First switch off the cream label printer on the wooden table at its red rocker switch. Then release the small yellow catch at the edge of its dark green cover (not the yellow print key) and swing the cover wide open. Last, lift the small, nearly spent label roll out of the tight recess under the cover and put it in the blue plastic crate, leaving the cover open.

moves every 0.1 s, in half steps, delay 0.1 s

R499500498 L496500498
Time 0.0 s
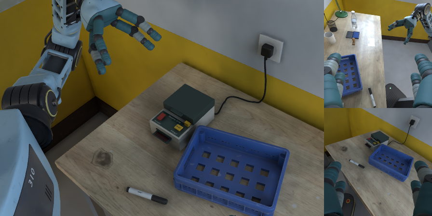C546 R503651315500545589599486507111t519434631i519566631m481566631r481434631e457669222 L476607395553555435430485430112t519566631i519434631m481434631r481566631e419645452

L498508504503498500500
L500522516507498499500
R496498498 L502542534516494500500
L505564553521492501500
L506582567528488503500
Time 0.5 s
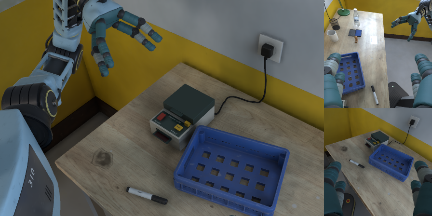C546 R503650315500545589599486507111t519434631i519566631m481566631r481434631e457669222 L477613399554559440432489428112t519566631i519434631m481434631r481566631e419649450

L507594577533486502500e484566477
L508600582535486502500e460560476
L508604585535486502500e437552474
L508606585537484503500e419538474
L506608586538484502500e409530471
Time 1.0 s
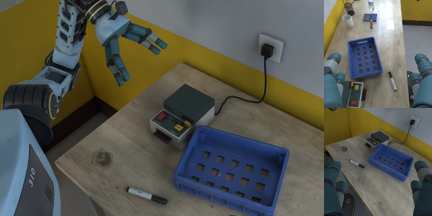C546 R503650315500545589599486507111t519434631i519566631m481566631r481434631e457669222 L479632415559569458438505422112t519566631i519434631m481434631r481566631e411661445

L506608586538484502500e406522468
L506606586538484502500e412518466
L507606587538484502500e425520463
R499500498 L507606587538484502500
L509606586538484502500
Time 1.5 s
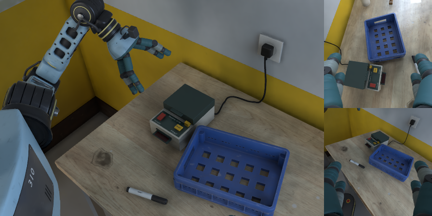C546 R503650315500545589599486507111t519434631i519566631m481566631r481434631e457669222 L482654433561577482446524419112t519566631i519434631m481434631r481566631e395667439

L508608585538484502500
L508608585538484502500
L508608585538484502500
L506608583537484501500
L508610579537484498500
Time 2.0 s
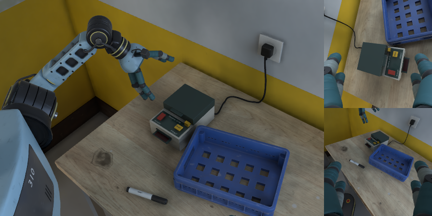C546 R503650315500545589599486507111t519434631i519566631m481566631r481434631e457669222 L484675450561579507454542422112t519566631i519434631m481434631r481566631e387671431

L504610564535486495500
L501610546532486489500
L500598526525488487500
L499580511521490488500
L497554503515494490500
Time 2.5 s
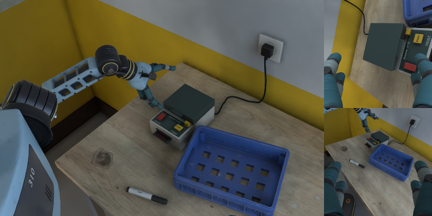C546 R503650315500545589599486507111t519434631i519566631m481566631r481434631e457669222 L486695460564572527464559428112t519566631i519434631m481434631r481566631e380675422

L497530500
hold
hold
hold
hold
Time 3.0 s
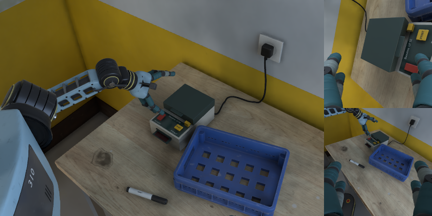C546 R503651315500545589599486507111t519434631i519566631m481566631r481434631e457669222 L486699460565569531466563430112t519566631i519434631m481434631r481566631e379676419

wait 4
L508504506
L517512514499500498500
L528522521
L532530523
L525532518
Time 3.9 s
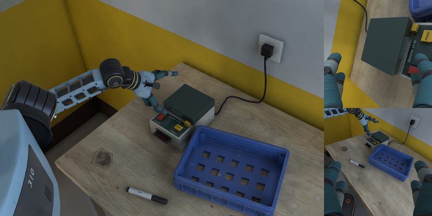C546 R503651315500545589599486507111t519434631i519566631m481566631r481434631e457669222 L489702463565569530466562429112t519566631i519434631m481434631r481566631e382677421

L516530510
L505526503
L500522500
L499516498
hold
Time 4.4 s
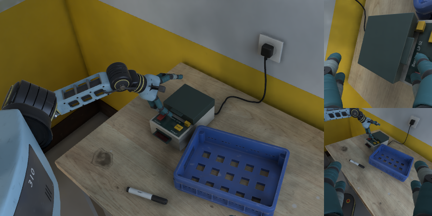C546 R503650315500545589599486507111t519434631i519566631m481566631r481434631e457669222 L492707464566569530467562429112t519566631i519434631m481434631r481565631e384678422

hold
hold
Lr500503499
hold
L500502500r500504499
L503488495
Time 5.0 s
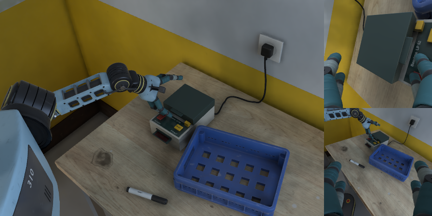C546 R503651314500545589599486507111t519434631i519566631m481566631r481434631e457669222 L492707464565570530466562429112t519566631i519434631m481434631r481564632e384678422

L510476484r500504498
L532478463499496496500r500504498e524516498
L550492448496492495500r500500499e540530493
L552508457492484491500r500499501
L542518476490476488500
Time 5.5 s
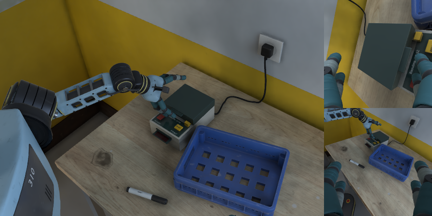C546 R503650315500545589599486507111t519434631i519566631m481566631r481434631e457669222 L497705459565569531469562428112t519566631i519434631m481434631r481567630e389682421

L527518498491470486500
L515514509495470491500r500499500
L510508510501478502500
L508506504507490512500
L510506497514500520500e522478549
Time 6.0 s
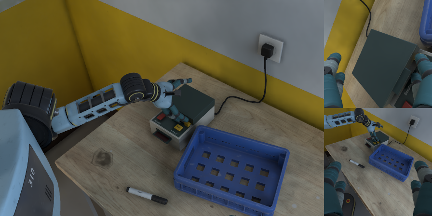C546 R503650315500545589599486507111t519434631i519566631m481566631r481434631e457669222 L502708459563567539485560422112t519566631i519434631m481434631r481566631e396687417

L512504493518510524500e516454575
L511506491515522521500e504446574
L512508493510534515500
L511510494505540506500t499503499
L508510494503540503500t499505498
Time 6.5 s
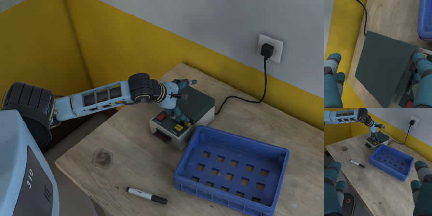C546 R503650314500545589599486507111t519434631i519566631m481566631r481434631e457669222 L504708457559571539469564429111t519561633i519434631m481434631r481566631e396678429

L503508495503530500500t499508497
Lt498509497
Lt498511496
Lt498512496
Lt498512495
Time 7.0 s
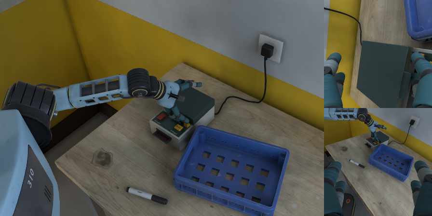C546 R503651314500545589599486507111t519434631i519566631m481566631r481434631e457669222 L506708456564571529458564435111t519561633i519434631m481434631r481566631e395675432

Lt498512495
L498510501504502502500t498512495
L500508500508504506500t498513494
L502508496510506510500
L502506496515508511500t498513494
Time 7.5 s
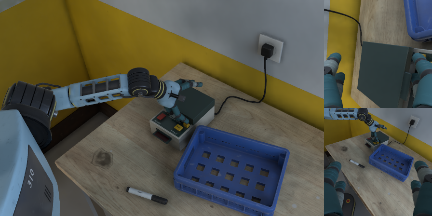C546 R503651314500545589599486507111t519434631i519566631m481566631r481434631e457669222 L506708456563572529457564437112t519563632i519434631m481434631r481566631e396674433

L503506495516510513500t498514494
L506504492521512516500
L510504490525512521500t498515493
L511504488530512524500
L510502490530510524500r500498501
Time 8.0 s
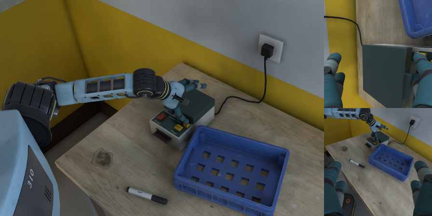C546 R503650314500545589599486507111t519434631i519566631m481566631r481434631e457669222 L508707454557574535446566448112t518565632i519434631m481434631r481567630e401671437

L503498495521508516500t499515493
L498494501509504505500t499514493
L495490509495498494500r500497501
L493484514489492486500t500499500r500497501
L492484509488490489500t501490505
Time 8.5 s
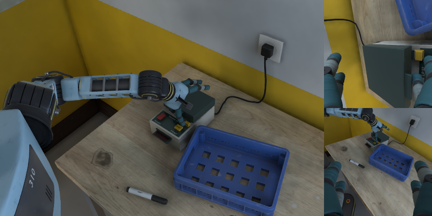C546 R503650315500545589599486507111t519434631i519566631m481566631r481434631e457669222 L509706454555575538443566451112t517577626i519434631m481434631r481567631e402670439

L495490504494494492500t501489505r500497502
hold
hold
hold
L501480504499498498500r500497501
L505460512497496497500e512498505
